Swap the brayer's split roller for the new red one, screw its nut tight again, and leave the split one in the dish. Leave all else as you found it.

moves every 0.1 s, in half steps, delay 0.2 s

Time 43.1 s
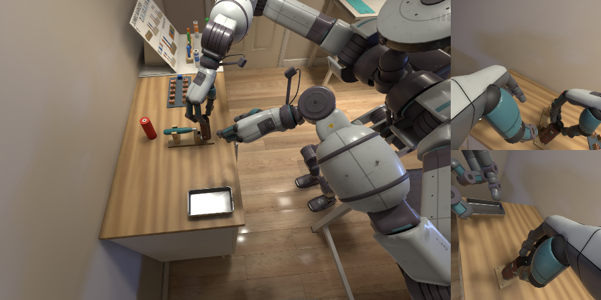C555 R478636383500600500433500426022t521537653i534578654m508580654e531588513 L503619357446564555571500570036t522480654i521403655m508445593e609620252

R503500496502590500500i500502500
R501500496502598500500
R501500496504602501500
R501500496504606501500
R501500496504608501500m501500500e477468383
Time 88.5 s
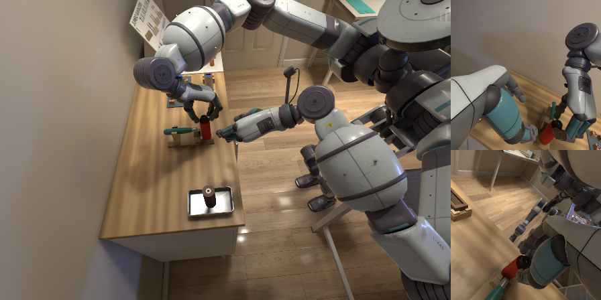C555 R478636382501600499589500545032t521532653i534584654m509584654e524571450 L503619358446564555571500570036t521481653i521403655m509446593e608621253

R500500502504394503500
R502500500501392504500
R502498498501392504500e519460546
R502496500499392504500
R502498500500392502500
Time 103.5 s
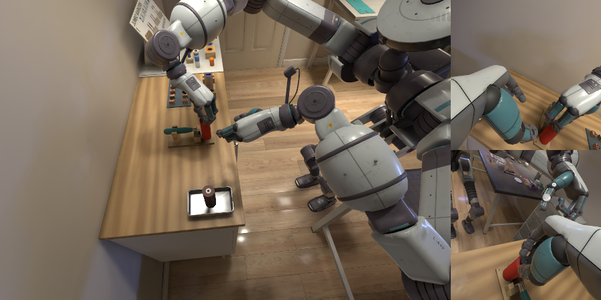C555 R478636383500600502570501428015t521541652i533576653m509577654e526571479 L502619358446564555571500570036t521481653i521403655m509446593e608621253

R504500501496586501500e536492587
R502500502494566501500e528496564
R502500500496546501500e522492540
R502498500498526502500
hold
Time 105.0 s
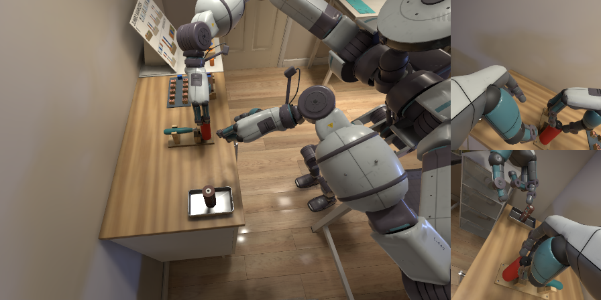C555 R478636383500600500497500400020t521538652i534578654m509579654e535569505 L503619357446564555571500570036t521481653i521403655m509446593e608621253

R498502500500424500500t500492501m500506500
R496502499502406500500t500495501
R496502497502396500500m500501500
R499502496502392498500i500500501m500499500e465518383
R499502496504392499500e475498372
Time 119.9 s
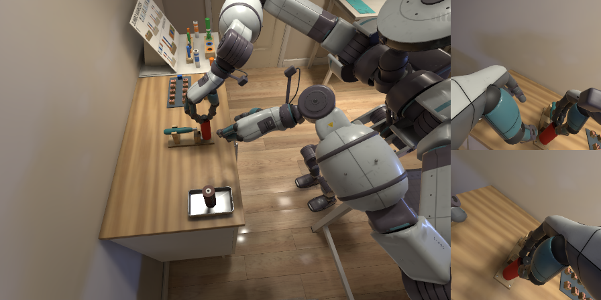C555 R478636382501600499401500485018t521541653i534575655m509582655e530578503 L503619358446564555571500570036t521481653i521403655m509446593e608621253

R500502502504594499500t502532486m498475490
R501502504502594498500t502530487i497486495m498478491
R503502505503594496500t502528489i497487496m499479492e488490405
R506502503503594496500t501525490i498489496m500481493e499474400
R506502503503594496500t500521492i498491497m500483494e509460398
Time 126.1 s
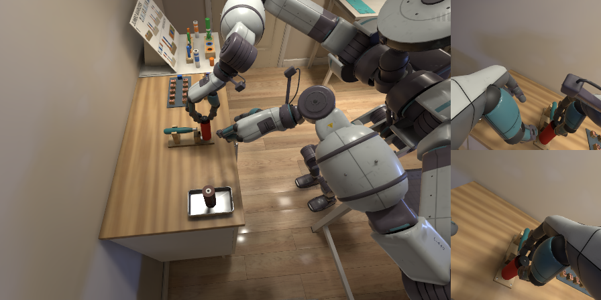C555 R479636383500600500400500495021t521538653i534578655m509579655e529575498 L503619357446564555571500570036t521481653i521403655m509446593e608621253

R500500500500504500500t504531487i497482494m499482493
R502500500500510500500t504534485i497480493m499480491
R502500498500516498500t505536484i497479492m499479490
R500500498500524498500t505539481i496477491m499477489
R500500498500538498500t506540480i496476491
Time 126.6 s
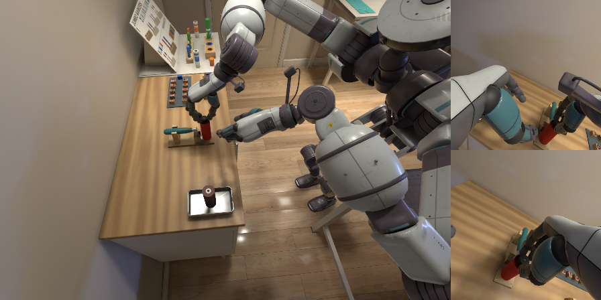C555 R479636383499600500400499499017t521542652i534579655m508580654e529575497 L503619358446564555571500570036t521481653i521403655m509446593e608621253

R501500496500552498500
R501502496500572498500m501477489
R499502496500592498500
R499502496500602498500t513537482e485490396
R499502494501604496500t513535483i493479491m498480490e498470390
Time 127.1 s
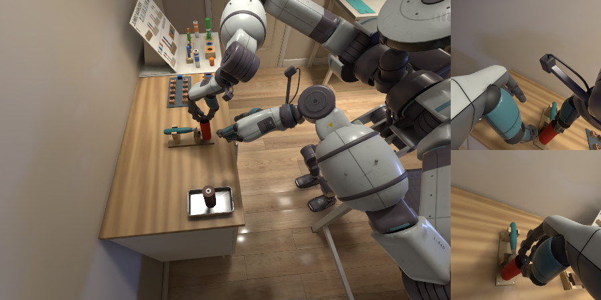C555 R479636383499600499408499540013t515545651i537577654m507579654e527572485 L503619358446564554571500570036t521481653i521403655m509446593e608620253

R497500493503604496500t516533485i493480492m498481491e512454391
R495500495502602498500t517527489i495482493m499496498e511468400
R492502497500592498500t514527489i497482494m500497500e510480418
R490502498500580498500t513525491i498483495m500496500e507490436
R488502498500570498500t513522492e504498452
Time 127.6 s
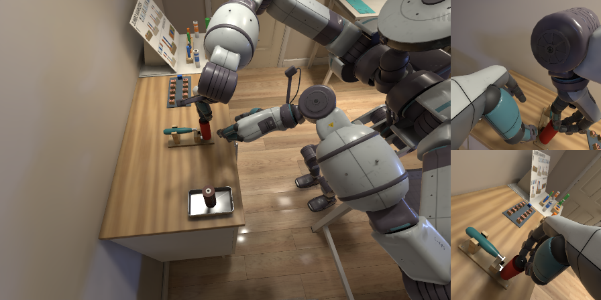C555 R480636382499600500479500598000t511551648i533575653m508564648e527565459 L503618357446564555571500570036t521481653i521403655m509446593e608621253

R487502496500562498500t513518494i498488496m500495499e503500458
R486504498500548498500t513512497i498491498m500496500e503500470
R486504498500534500500t512505500i499495499m500498501e502500478
R486504500500518500500t512501501i499496499m500499501
Rt512498502i499498499m500500501
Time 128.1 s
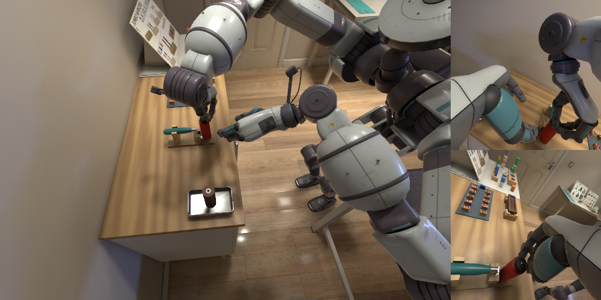C555 R480635382500600500538500593000t510554648i534571653m508569651e528563447 L503618358446564554571500570036t521481653i521403655m509446593e608620253

Rt512496503i499498500m500500501
Rt512495503i499499500m500501501
Rt511495503
R488502500t511491503i500502500m500503500
R488500500t510484504i500508500m501509500
R488500500t509480504i500511500m501512500
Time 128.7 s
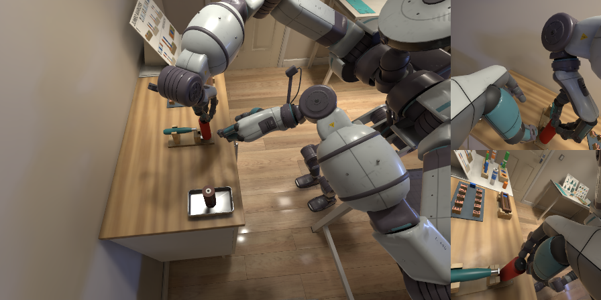C555 R480635382500600501545499589000t509553649i533572654m509571654e529562446 L503618357446564555571500570036t521481653i521403655m509446593e608621253

Rt510481504i500510500m500510501
Rt513482503
R498502500500498500500t505494501
R502498500t501499500
Rt499502500
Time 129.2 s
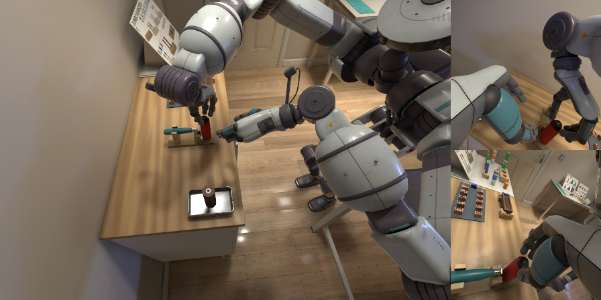C555 R478635382500600501545499589032t521532653i534584654m509584655e528563446 L502619357446564555571500570036t521481653i521403655m509446593e608621253

Rt499502500
R498502500500498500500
R500504500500496500500
R500504500500492500500
R500504500500486500500e504494503
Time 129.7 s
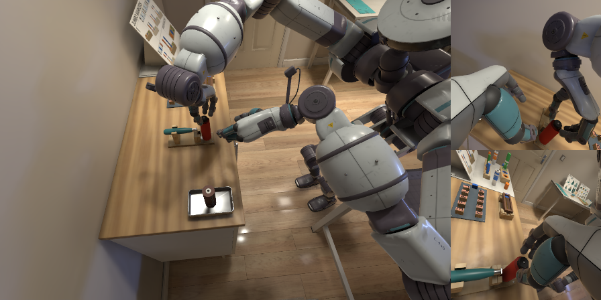C555 R478635382500600500544500590033t522531653i534584654m509584655e529562446 L503619357446564555571500570036t521481653i521403655m509446593e608621253

R502504500500476500500
R502504500500456500500
R502502500500440500500e510478524
R502500500500442500500
R502498500500450502500
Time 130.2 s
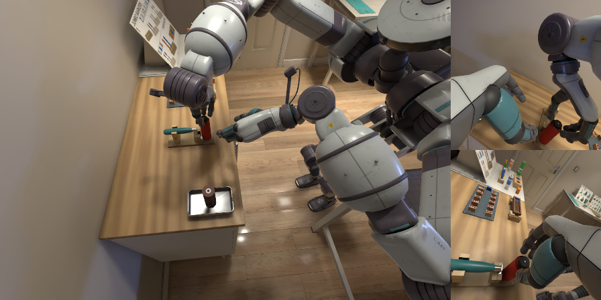C555 R478636382500600500524500597033t522532653i534584654m509584655e529561448 L503619357446564555571500570036t521481653i521403655m509446593e608621253

R502500500500444502500
R502500502500438500500e511478542
R502500502498448500500
R502500502498464500500
R500500500500482502500
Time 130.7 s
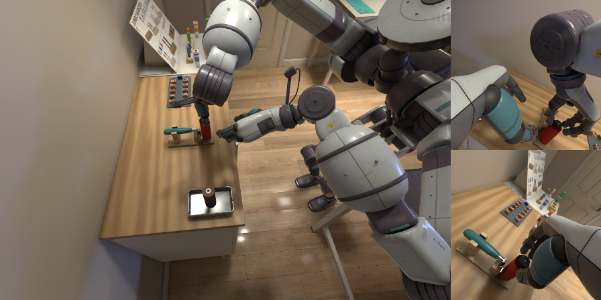C555 R478636382500600501470499595033t522532653i534584654m509584655e532555456 L503619357446564555571500570036t521481653i521403655m509446593e608621253

hold
hold
hold
Rt500502500i500499500m500498500
Rt500506500i500496500m500494500
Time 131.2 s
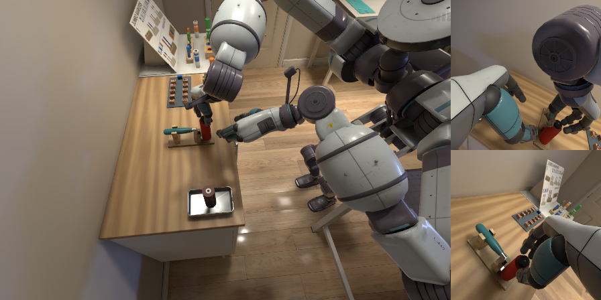C555 R479636382499600500454499589033t522532653i534584654m509584655e532554460 L503619357446564555571500570036t521481653i521403655m509446593e608621253

Rt500509500i500492500m500491500
R500500500500502498500t500505500i500490500m500495500
Rt500505500i500496500m500494500
R500502500500504500500t500508498i499498499m500495498
R500502500500506500500t502526491i498490496m500488494
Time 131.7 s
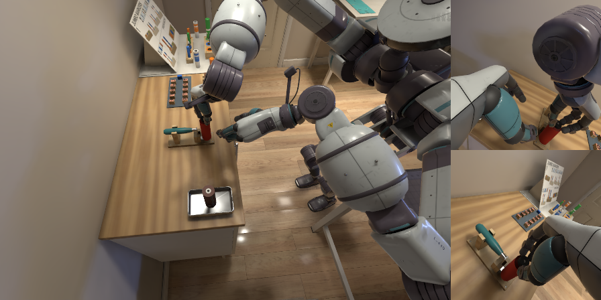C555 R479636382500600500455500589020t522537654i534578655m509578655e532554460 L503619357446564555571500570036t521481653i521403655m509446593e608621253

R500502498500508500500t504539483i497483493m499481490
R500500498500516500500t505540481i497481492m499479489
R498500498498524500500t506542480i497479492m498476488
R498500498498536500500t506542479i496477491
R498500498500548500500m499475487e496510465
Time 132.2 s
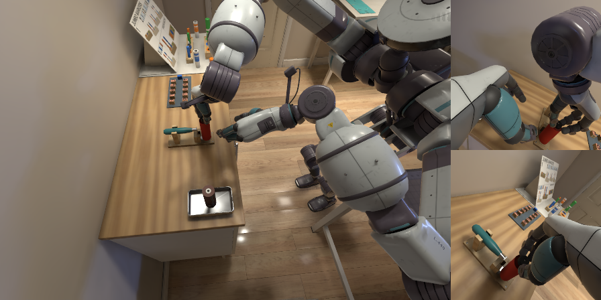C555 R479636382500600501462499592016t521541653i534578654m509578655e532555458 L503619358446564555571500570036t521481653i521403655m509446593e608621253

R498500498500556500500t509539481m501479488
R496500497498562502500t509536483m501481490
R494500499498564502500t509534484i496478492m501483490
R496500499498564500500t511532486i497480493m502484492e492520476
R494500499498554500500t512530487m501485492
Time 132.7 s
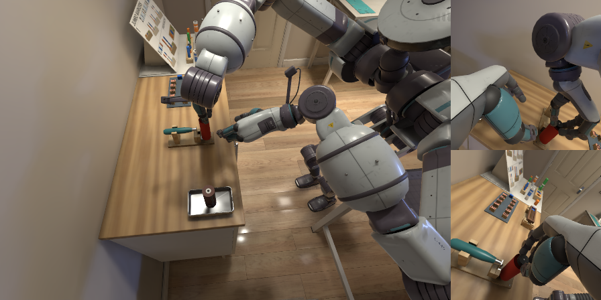C555 R479636382500600501506499600012t516544651i534579654m506574654e530559450 L503619357446564554571500570036t521481653i521403655m509446593e608621253

R490502498498538500500t513525489i497481493m499490494
R492506499498520500500t513520492i496482493m500495497
Rt515517494i496483494m500498499
R496504501t515516495
Rt516516494i496480493m500498499
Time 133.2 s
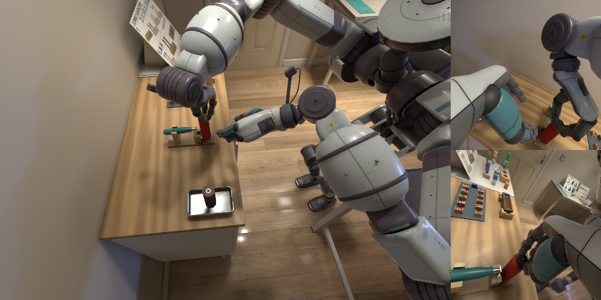C555 R479636382500600501545499589002t514549649i535579654m508565649e529562446 L503619357446564555571500570036t521481653i521403655m509446593e608621253

R494504501500502500500t512512496i497485495m500499499
R494502501t504504499i499495499m500499500
R494498501500500500500t500500499i500501500m499500500
Rt501500500m500501500
Rt501499500i500501500m500501500
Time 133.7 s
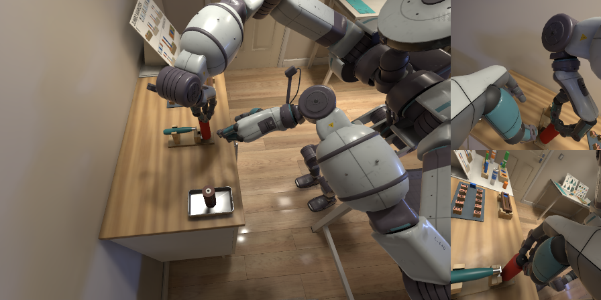C555 R479636382500600501545499589004t514549649i535579654m508565650e529562446 L503618357446564555571500570036t521481653i521403655m509446593e608621253

R498500502498500500500i500501500m501502500
Rt502497500i500503500m500504500
R498500502500498500500t505489502i499507500m501513502
Rt508485503i499507500m501518504
Rt510484503i499503500m501516504
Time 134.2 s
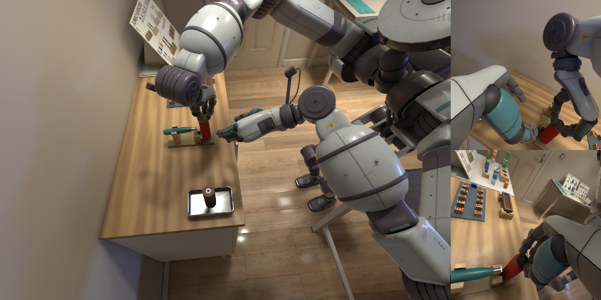C555 R478635382500600500545500589009t512546649i535583655m508567650e529562446 L503619357446564555571500570036t521481653i521403655m509446593e608621253

R500500500500498500500t505493502m500508503
R500502500500496500500t501499501i499498500m500501501
R500504500500492500500i499497500m500498500
R500504500500486500500i500497500
R500504500500476500500i500497500
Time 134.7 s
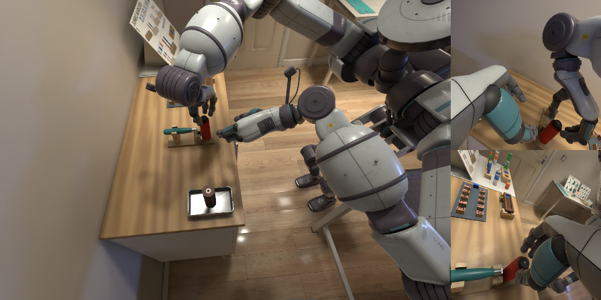C555 R478635382500600500543500590037t522530653i534588655m509586655e529562446 L503619357446564555571500570036t521481653i521403655m509446593e608621253

R502502498500456500500e508482512
R502500498500440500500
R502498500500442502500
R502500500500450502500
R502500500500444500500e510480534
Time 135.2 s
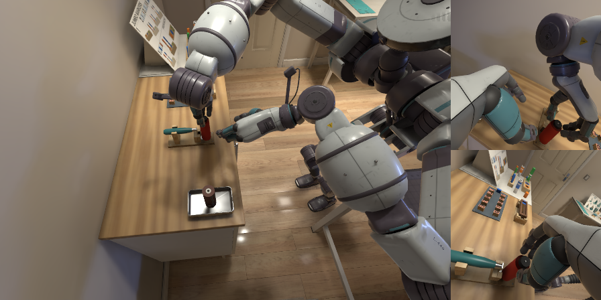C555 R478636382500600500512500599032t521531653i534584655m509584654e530559449 L503619357446564555571500570036t521481653i521403655m509446593e608620253

R502500500500438500500
R502498500500448502500
R502500502500464502500
R502500500498482500500
R500500500
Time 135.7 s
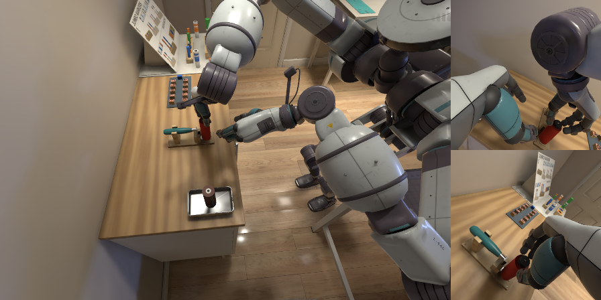C555 R478636382500600501461499592032t521531653i534584655m509584654e532555458 L503619357446564555571500570036t521481653i521403655m509446593e608621253

R498500500500500500500
hold
Rt500501500i500498500m500499500
Rt500505500i500495500m500495500
R500500500500502500500t500508500i500492500m500492500
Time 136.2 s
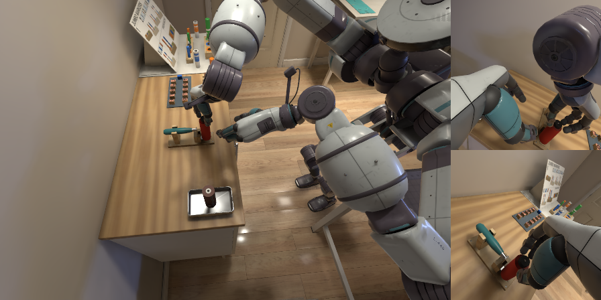C555 R478636382500600500454500589032t521531653i534584655m509584654e532555460 L503619357446564555571500570036t521481653i521403655m509446593e608621253

Rt500510500i500495500m500495500
Rt500504500i500495500m500495500
R500500500500502500500t501507498i499496499m499496499
Rt503524491i498487495m499487494
R500502500500504500500t505540482i497479492m498480490
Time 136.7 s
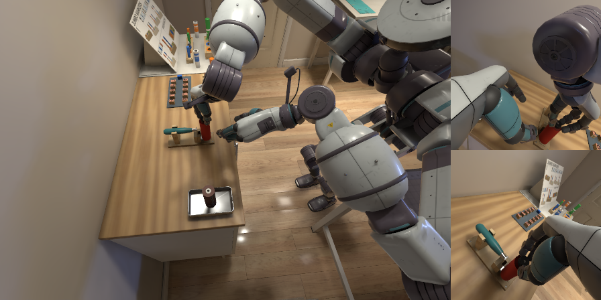C555 R478636382500600500455500589020t521538654i534578655m509579655e532555460 L503619357446564555571500570036t521481653i521403655m509446593e608621253

R500500500500508500500t506543479i497477491m499478489
R498500498500516500500t506543479i496476490m499477488e500500486
R496500497498526500500
R497500495498538500500t506541480
R496502497498548500500t506535485i494478492m501479490
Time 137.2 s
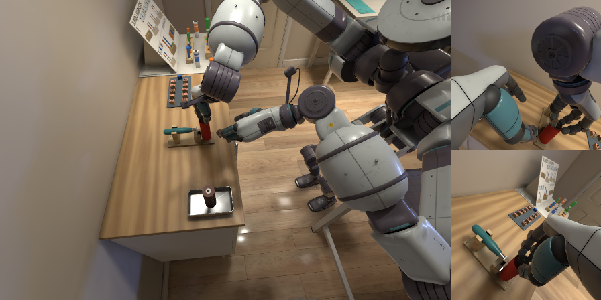C555 R479636382500600501461499592015t521542652i536577655m508577655e532555458 L503618358446564555571500570036t521481653i521403655m509446593e608621253

R496500497498556500500t508533486i494479492m501480490e494514464
R496500497498560500500t510532487
R496500497498564502500t511530488i496481493m499481491
R496502499498564502500t512528489i497482493m499483492
R496500499498554500500t514527490i497483494
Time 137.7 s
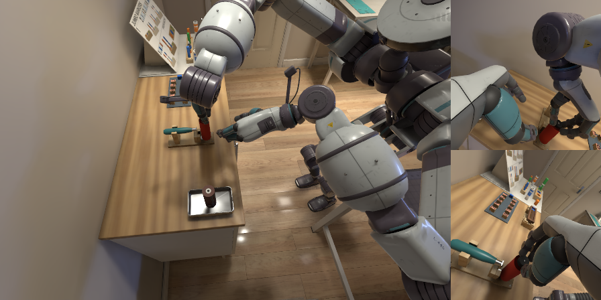C555 R478636382500600501505499600014t515542652i534576655m508577655e530559450 L503618358446564554571500570036t521481653i521403655m509446593e608621253

R496500499498538500500t515526491m500485493
R494502499498522500500t516525491m500487494e499504494
Rm500489494
Rt516523492i497484494
Rm500490495
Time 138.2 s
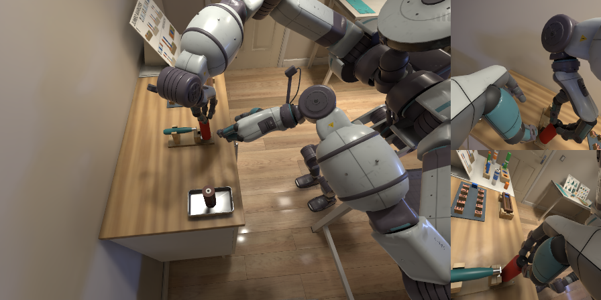C555 R479636382500600501545499589011t514544651i534576655m508573653e528563446 L503618358446564554571500570036t521481653i521403655m509446593e608621253

Rt513517495i497488496m500492496
Rt504506499i499496499m500497499
R492504501500498502500t499500500i499500500m499500500
R492504501500496502500t500499500m500501500
R494504501498494500500i500501500
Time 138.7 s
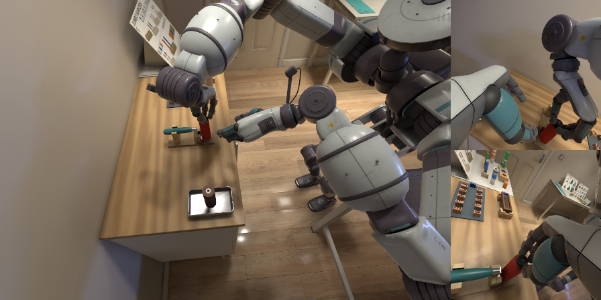C555 R479636382500600501545499589012t514543651i535577655m508574654e529563446 L503618357446564555571500570036t521481653i521403655m509446593e608621253

R496504499498486500500t502499500m500501500
R496502499500476500500t502497500i500502500m500502500
R498502500500456502500t504492500i500506499m500507499
R498502500500438502500t507489501i499507499m501509499
R502500500500440502500t506492502i499504500m501507500e510476526
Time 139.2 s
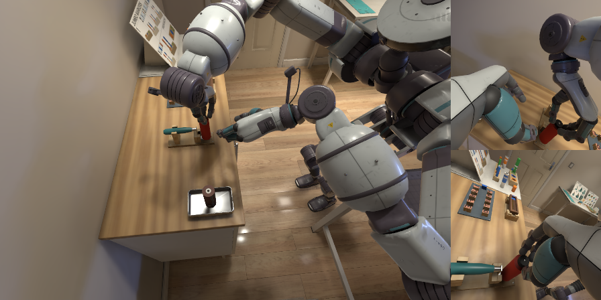C555 R478636382501600500531499595019t514540651i535580655m508578654e529562446 L503619357446564555571500570036t521481653i521403655m509446593e608621253

R502498500500448500500t504497502m501502501
R502498500500444500500i500499500
R502502500500438502500
R502500500498448502500i500499500e509482540
R502498500498464500500
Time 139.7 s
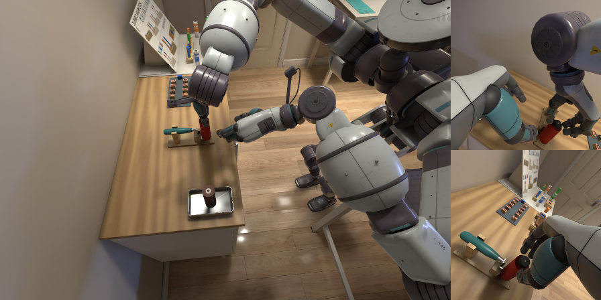C555 R478636382500600501476499597033t521531653i534585654m509585654e531557454 L503619357446564555571500570036t521481653i521403655m509446593e608621253

R502500500500480500500
hold
hold
hold
R500498500
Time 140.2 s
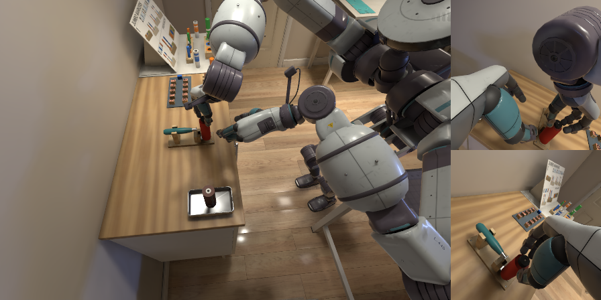C555 R478636382500600501454500589033t521532653i534584655m509584654e532555460 L503619357446564555571500570036t521481653i521403655m509446593e608621253

hold
R500498500
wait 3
Rt501504500i500497500m500497500
R500500500500502500500t501508500i500493500m500493500
Rt500506500i500490500m500490500
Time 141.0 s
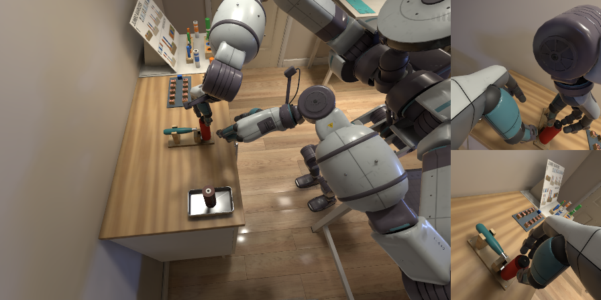C555 R478636382500600500454500589033t521532653i534584655m509584654e532555460 L503619357446564555571500570036t521481653i521403655m509446593e608620253

Rt500505500i500495500m500495500
R500500500500502500500t500501500i500499500m500499500
Rt502519494i499493497m499493496
R500500500500504500500t504536486i497484494m499484492
R500500500500508500500t504537484i497483493m499482491
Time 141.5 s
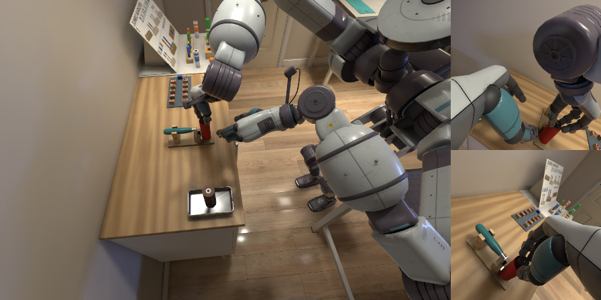C555 R478636382500600500455500589021t521537654i534578655m509578655e532555460 L503619358446564555571500570036t521481653i521403655m509446593e608620253

R498500500500516500500t504534486i497483494
R498500498500526500500t504537483i497481492m499480490
R498500498498538500500t506541481i496478492m499477489
R498500498498548500500t508542480i496477491m499476488
R498500498498556500500e494512463
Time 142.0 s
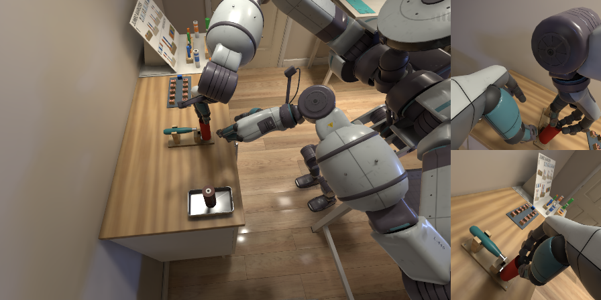C555 R478636382500600501467499594016t520541652i534577654m509579655e531556457 L503619358446564555571500570036t521481653i521403655m509446593e608620253

R498500498500560500500t512540481i496480492
R499500496500564500500t514537483i495483493m496476488
R498498498498564500500t515533486i496484494m496478489
R496500499498554502500t516530488i496484494m497480491
R496500501498540502500i496482493m501486493
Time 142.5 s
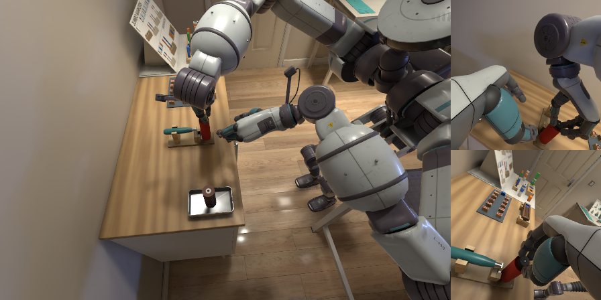C555 R478636382500600502517498598014t514543651i535575654m510579655e530560448 L503619357446564554571500570036t521481653i521403655m509446593e608620253

R494502501498522500500t515527489i496480492m501489494
Rt515523491i496479493m500497499
Rt516521492i496482494m500501501
Rt516519493m500502501
Rt516518494i496483494
